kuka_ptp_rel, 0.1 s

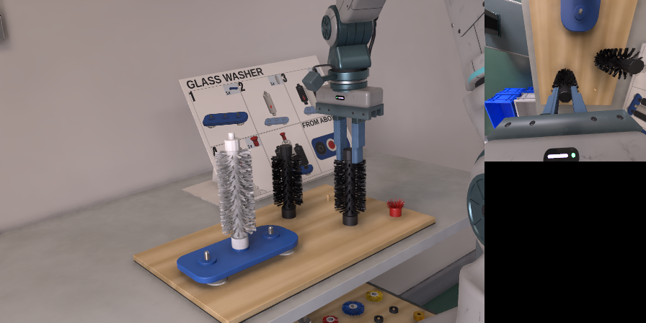R joints 17 27 3 103 -1 50 -123, 542 -129 146, 0 0 -100, 95 32 0, 23. Torso joints 511. Camera -234 418 434, 88 -38 -29, -42 -91 -7

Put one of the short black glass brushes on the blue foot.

PTP_REL {A1 0.03, A2 -0.01, A3 0.01, A4 -0.16, A5 -0.01, A6 0.18, A7 -0.02}
GRIP(0.2)
